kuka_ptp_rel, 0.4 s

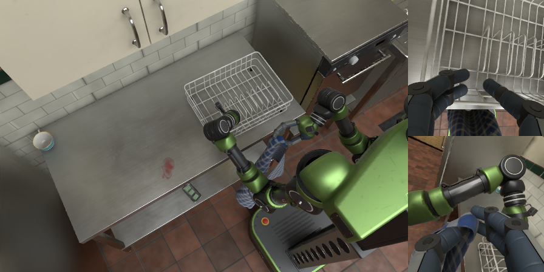R joints -31 -1 144 63 -109 34, 320 133 1221, 30 92 -24, 85 -14 51, 0, tips 0 -6 145, 12 2 147, -12 2 147. L joints 15 8 122 58 -106 99, 535 208 1071, 39 -17 -90, 0 -98 19, 18, tips 0 18 145, 12 -17 146, -12 -18 147. Torso joints 698. Camera 12 596 2360, 36 -19 -91, -51 -86 -3

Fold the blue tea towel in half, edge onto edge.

R: PTP_REL {A1 0.01, A2 0.04, A3 -0.05, A4 0.01, A5 0.00, A6 -0.01}
L: PTP_REL {A1 -3.06, A2 -4.11, A3 1.70, A4 11.21, A5 1.47, A6 11.30}
L: GRIP(18.2)
